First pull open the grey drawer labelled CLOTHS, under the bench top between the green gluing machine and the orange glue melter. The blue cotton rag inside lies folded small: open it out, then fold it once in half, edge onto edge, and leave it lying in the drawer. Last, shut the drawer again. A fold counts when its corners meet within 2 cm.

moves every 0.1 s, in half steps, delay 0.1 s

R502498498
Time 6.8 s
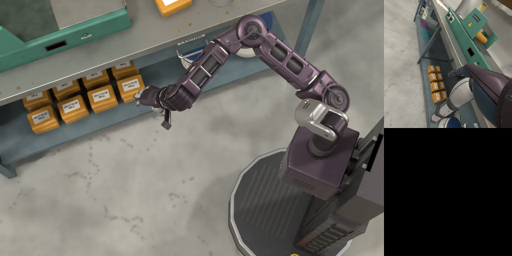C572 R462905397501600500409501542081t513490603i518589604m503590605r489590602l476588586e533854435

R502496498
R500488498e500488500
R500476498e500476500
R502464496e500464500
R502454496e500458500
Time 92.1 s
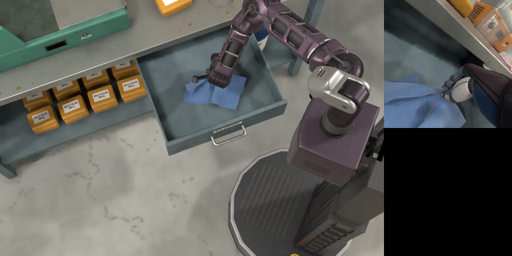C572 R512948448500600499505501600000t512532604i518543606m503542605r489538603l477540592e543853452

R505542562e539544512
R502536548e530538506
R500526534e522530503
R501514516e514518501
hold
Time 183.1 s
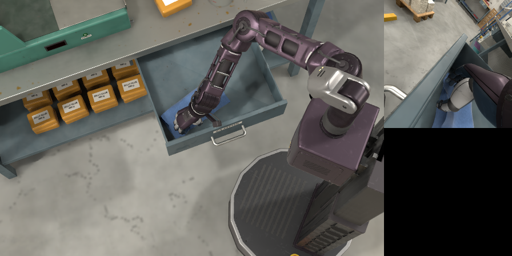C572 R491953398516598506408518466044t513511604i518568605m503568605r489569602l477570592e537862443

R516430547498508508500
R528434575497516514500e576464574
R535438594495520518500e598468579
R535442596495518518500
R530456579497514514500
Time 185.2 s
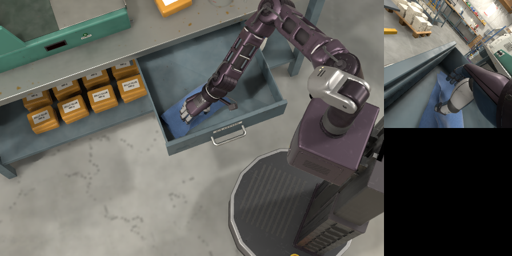C572 R495949405494600497411493454056t513505604i518574605m503574605r489574602l477576592e555865456

R498526496
R500526498
R500526498
R500520498
R500514498
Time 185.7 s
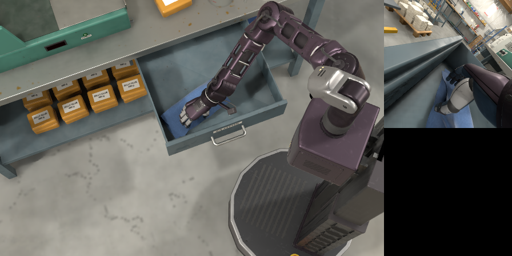C572 R494956405494600497411493455056t513505604i518574605m503574605r489574602l477576592e554871453

R500508498500500500500
hold
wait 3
R500500498
R500502498
hold
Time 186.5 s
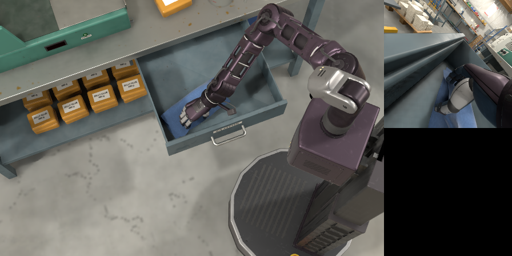C572 R494958405494600497411493455056t513505604i518574605m503574605r489574602l477576592e555872452

R500502498
R500502498
R500504498
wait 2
Rt501496500i500505500m500506500r500505500l500505498
R494502496500504498500t501483498i500515499m500516500r500513500l500510495
R488502493502508498500t501481497
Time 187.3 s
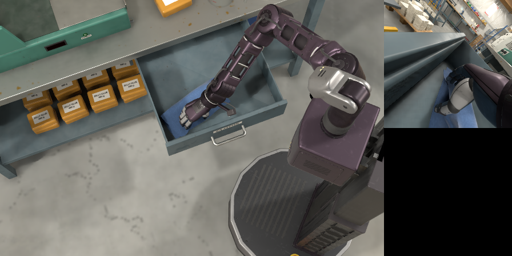C572 R494958404494600497411494455061t512503604i518576605m503576605r489577603l477578591e554873452

R484502493502508498500t501482496i500510499l500508496
R486500493502506498500t501491496r500505499l500503499
Rt501497498
R496500498t499504502l500501500
R500502498t499506503r500501500
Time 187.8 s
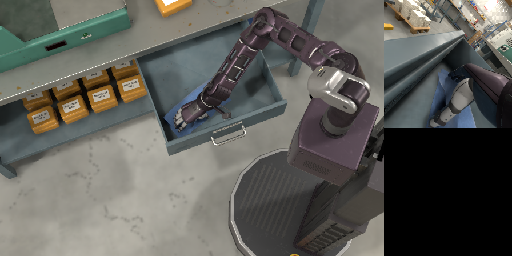C572 R491958403496600498409496459081t514483600i518588605m503589605r489589602l477587586e551873450

R500504498
hold
R500504498t500503501
Rt500504502
hold
Rt500505502
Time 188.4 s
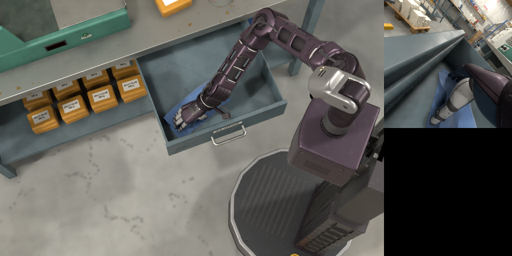C572 R491959403496600499409496459081t513487602i518588605m503589605r489590602l477586587e551873449

Rt500505502
Rt500506502
R502492498
R502474498500500500500t500506502
R502468500
R502478500500500498500t500499500
Rt500497499
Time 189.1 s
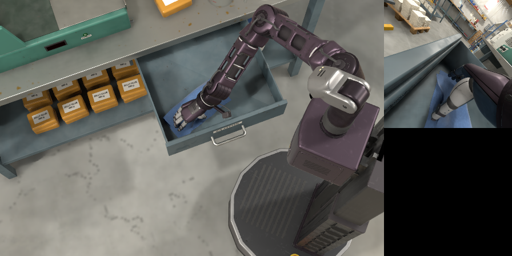C572 R491955403497600499409496459081t513493604i518588605m503589605r489590602l477587586e551870451

hold
hold
R508498500500496500500t500506501i500495501m500494500r500493500l500495503
R518498503500492498500t500513501i500488501m500488500r500487500l500490505
R524502505502488496500m500488500r500488500l500490505
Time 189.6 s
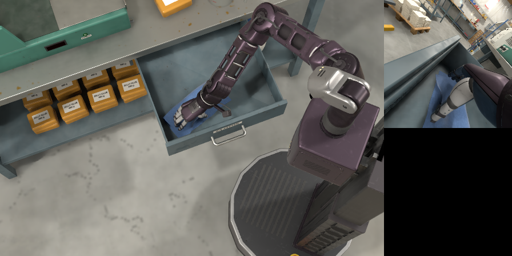C572 R491954403497600499409497459081t513490603i518588605m503589605r489590602l477587586e551869452

R524506505502486496500m500489500r500490500l500496502
R516514501502490498500t500505500i500500499m500495500l500497501
R508520498t500503499i500498500m500496500
R502520498t500500499i500501500m500499500
R500514498t500503501i500493500m500496500
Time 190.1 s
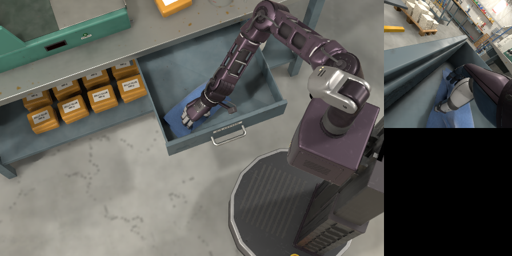C572 R496957405500600499413499451057t513505605i518576606m503574605r489574602l477576591e551868452

R500508498t500501500i500498500m500499500
Rt500509499i500497500m500497500r500496500l500496500
Rt501522497i500492500m500495499
Rt503535491i500484498m500490498r500496500l500496500
Rt502525494i500484498m500489499r500493500l500494500
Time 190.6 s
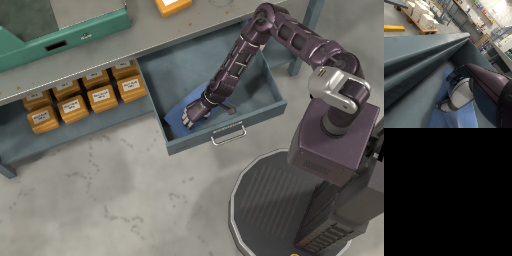C572 R496958404500600499413499451045t513513605i518571606m503571605r489571602l477572592e551869452

Rt501510497m500489499r500488500l500489500
Rt498480505i500504501m500501502r500492500l500494500
Rt498469505i500518501m500514502r500508500l501507500
Ri500520501m500518502
R500500498i500518500m500517500r500511500
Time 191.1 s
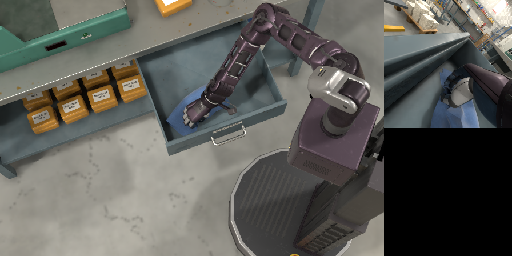C572 R496958404500600499413499451029t513521604i518562605m503563605r489563602l477565592e551869452

Ri500510499m500511499
Ri500499500l500502500
Ri500495500
Ri500494500m501500500
Rm501498501
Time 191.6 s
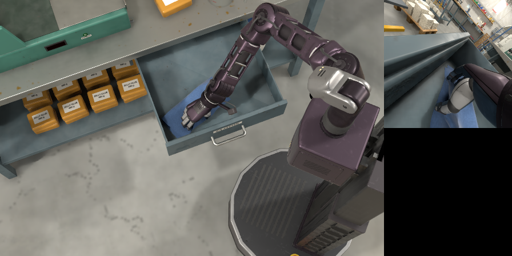C572 R496959405500600499413499451060t513506604i518578605m503580604r489573602l477574592e551869452

Ri500498500m500497501
R502502500m500496501
Rm500496500
Rm500495500
R502504498m500495500
Rm500495500
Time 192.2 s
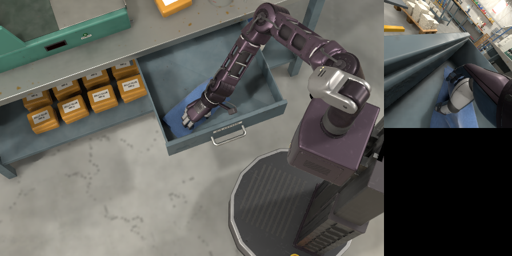C572 R496958405499600499413499451056t513506604i518573605m504576605r489573602l477575592e551870452

hold
Rm500496501
hold
Rt500500501
R500504500500500500500m499498501
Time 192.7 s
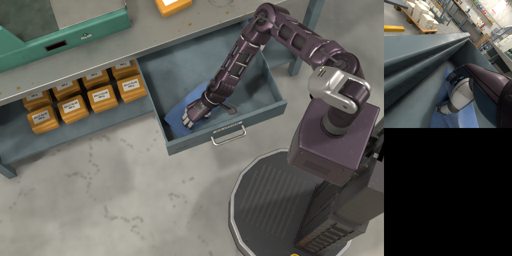C572 R496959404499600499413499451054t512506604i518573605m504573605r489573602l477575592e552870452

hold
R502504500
Rt501501500
R498504500t501491499i500509500m500510500r500509500l500507497
R490504498502504500500t501481497i500514500m500521499r500516500l500511495
R484504497504508500500t501479496m500524499
R482502493502510498500t501483495m500521498r500509499
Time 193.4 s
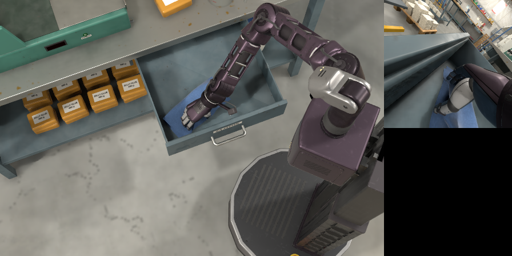C572 R496958404499600499413499451068t513499605i518581605m503578606r489581603l478578590e551870452

R484502493502508498500t500495498i500503499m501512497l499506497
Rt499503501i500502499m501506498r500501500
Ri500502499m501500499l499504498
R500502498500500500500i500502499m500493502
Rt500502501m500491502
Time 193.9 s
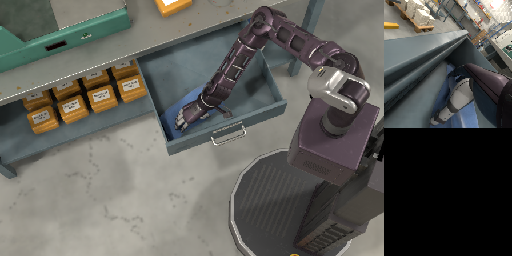C572 R493959404500600500410500456081t513487602i518589604m504599603r489590602l477587586e550871450

R500502498m499492502
Rm500493502
Rm500494501
Ri500499501m500493502
R502504500
Rm500494501
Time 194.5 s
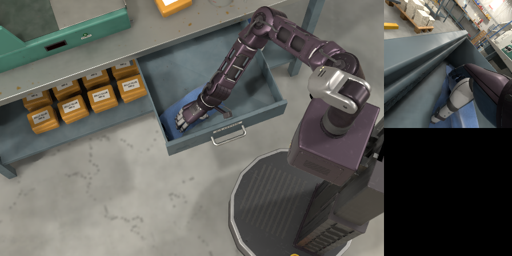C572 R492959403499600500410499456081t512489603i518590604m504591605r489590602l477588586e550871450

hold
hold
hold
hold
Rm499496501
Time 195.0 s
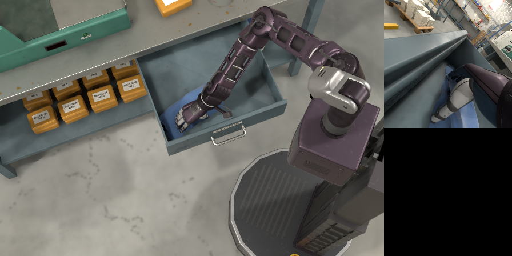C572 R492959403499600500410499456081t513489603i518589604m504589605r489590602l477588586e550871450

hold
Rm499496502
Rt500501500
R502502500
R502490500m500496501
R502476500
R500456502t500499500m500499500
